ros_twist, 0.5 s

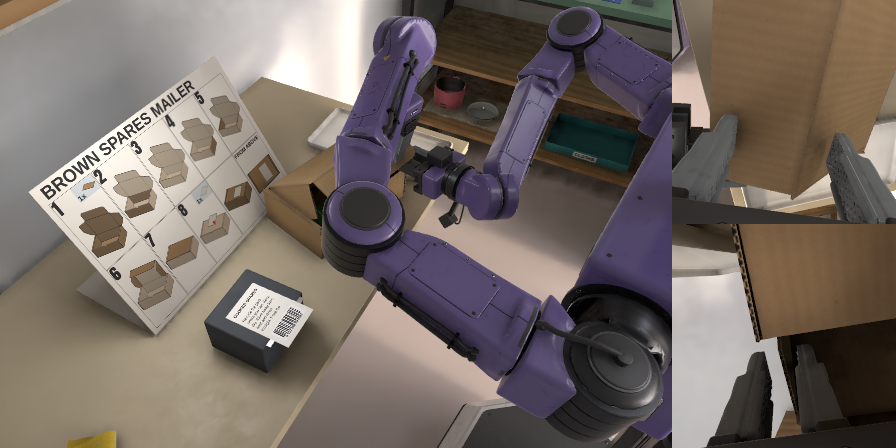R 519 -113 109, 98 -15 -12, 15 99 -1, 22. L 528 -61 170, 17 -4 -98, 97 -15 18, 70. Base. Camera 112 608 794, 42 -54 -73, -80 -60 -2

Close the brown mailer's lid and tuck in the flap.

right_twist: {linear: {x: -0.075, y: -0.031, z: 0.003}, angular: {x: 0.22, y: 0.25, z: -0.09}}
right_gripper: {position: 0.015}
left_twist: {linear: {x: 0.000, y: 0.000, z: 0.000}, angular: {x: 0.00, y: 0.00, z: 0.00}}
left_gripper: {position: 0.070}
cmd_vel: {linear: {x: 0.000, y: 0.000}, angular: {z: 0.000}}
